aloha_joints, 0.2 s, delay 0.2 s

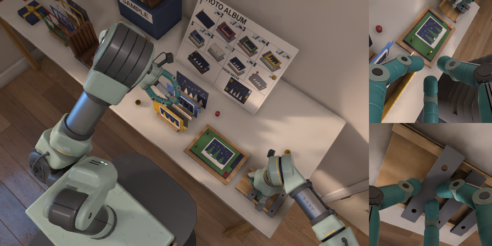R joints 93 52 -102 119 -122 96 -51, 425 -243 829, 0 0 -100, -1 -100 0, 18, tips 0 -21 146, 12 9 144, -12 9 144. L joints 145 -16 143 127 45 103 139, 408 138 1035, 17 -72 -67, -38 -67 63, 19, tips 0 18 147, 15 -9 147, -15 -9 147. Torso joints 283. Base. Camera 84 -161 1802, 33 26 -91, 65 -76 2
[2.531, -0.283, 2.495, 2.224, 0.779, 1.804, 2.429, 0.14, 0.000, 0.018, 0.147, 0.015, -0.009, 0.147, -0.015, -0.009, 0.147, 1.626, 0.902, -1.785, 2.085, -2.136, 1.679, -0.889, 0.13, 0.000, -0.021, 0.146, 0.012, 0.009, 0.144, -0.012, 0.009, 0.144, 0.283, 0.000, 0.000, 0.000]

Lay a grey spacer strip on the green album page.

[2.530, -0.283, 2.495, 2.223, 0.778, 1.804, 2.429, 0.14, 0.000, 0.018, 0.147, 0.016, -0.009, 0.147, -0.016, -0.009, 0.147, 1.696, 0.858, -1.749, 2.092, -2.082, 1.749, -0.878, 0.02, 0.000, -0.009, 0.141, 0.012, 0.001, 0.142, -0.012, 0.000, 0.142, 0.283, 0.000, 0.000, 0.000]
